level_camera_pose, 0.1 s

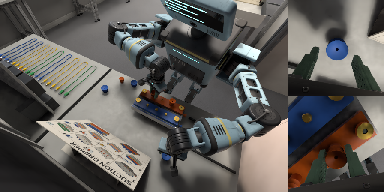R 76 609 447, -3 100 2, -57 -3 82, 32. L 134 653 135, 0 100 1, -93 0 36, 60. Base. Camera 729, 3 82 58, 100 -3 0
R519652362497600502443497582032 L533663284500600501407500536060 B500500500

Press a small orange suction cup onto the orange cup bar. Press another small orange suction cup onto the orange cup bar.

R519652362497600502442497582044
